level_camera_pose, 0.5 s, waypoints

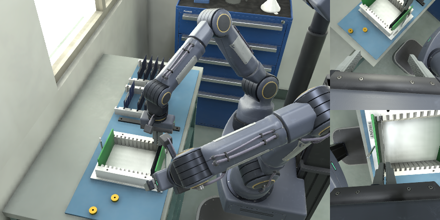R -21 925 831, 0 100 -1, -97 0 23, 4. L 11 786 567, -23 85 48, 90 0 43, 110. Base. Camera 1058, 0 68 73, 100 0 0
R495731458500600499403500523004 L503697392477585548590500543110 B500500500

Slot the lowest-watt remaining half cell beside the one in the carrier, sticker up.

R495724481500600500403500523020
